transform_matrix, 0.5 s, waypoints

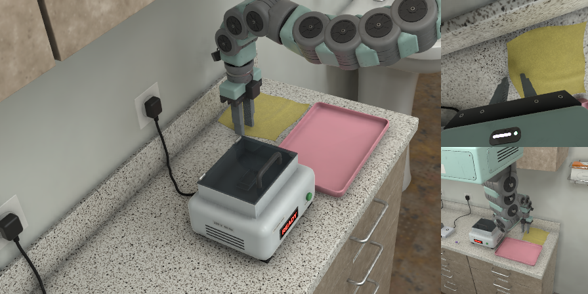R 594 81 22, 0 0 -100, -6 -100 0, 31. Base. Camera -100 1108 928, 48 -63 -62, -83 -54 -9
matrix: 0.998 -0.062 -0.004 0.594 -0.062 -0.998 -0.002 0.081 -0.004 0.002 -1.000 0.022; gripper: 0.031
base: 0.000 0.000 0.000

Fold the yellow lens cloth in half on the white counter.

matrix: 0.998 -0.056 -0.004 0.594 -0.056 -0.998 0.000 0.081 -0.004 0.000 -1.000 0.012
